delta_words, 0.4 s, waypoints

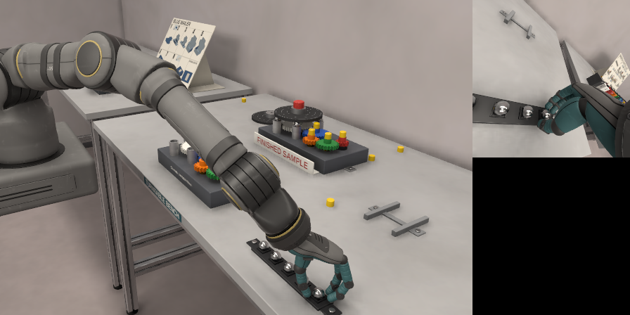R 126 438 508, 0 100 0, 100 0 -3, 22, tips 13 21 105, 18 56 105, 4 56 105. Base. Camera 457, 0 40 92, 100 0 0

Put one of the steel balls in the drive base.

R close 14t500507500i500492500m500492500 B500500500
